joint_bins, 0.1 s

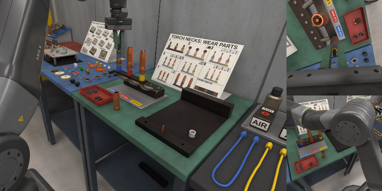R joints -28 45 40 0 94 143, 653 238 227, 0 0 -100, -91 42 0, 15. Torso joints 413. Base. Camera 56 -346 390, 73 52 -45, 60 -80 5

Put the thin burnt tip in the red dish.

128 128 129 128 127 152 0 128 128 128 128
